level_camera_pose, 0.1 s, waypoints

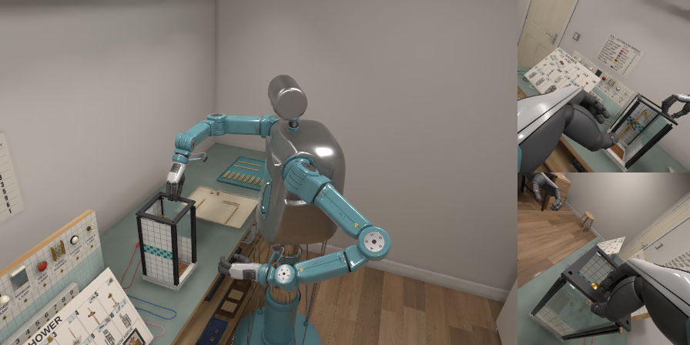R -284 793 1293, -2 100 -4, -33 -4 -94, 14, tips 15 29 124, 21 58 125, 5 58 125. L -49 844 1000, -45 26 86, 89 0 46, 31, tips 15 -24 125, 21 -70 126, 4 -70 126. Base. Camera 1125, 3 46 89, 100 -6 0
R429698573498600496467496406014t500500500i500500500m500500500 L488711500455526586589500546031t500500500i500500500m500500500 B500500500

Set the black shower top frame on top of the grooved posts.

R429698573498600496467496406000t501513496i499493497m500493497 L488711500455526585588500547030
